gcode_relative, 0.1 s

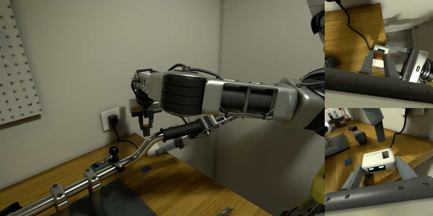R 507 319 920, 41 88 -26, 91 -42 0, 75. L 534 344 1011, 28 -12 -95, -39 -92 0, 25. Camera -69 749 1370, 72 -59 -37, -65 -76 -6

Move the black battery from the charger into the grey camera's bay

T1 G91 G1 X1.9 Y0.0 Z2.0 A-0.6 B-1.5 C0.0 S65.3
T2 G91 G1 X2.0 Y9.2 Z3.4 A-0.1 B0.8 C4.8 S0.1
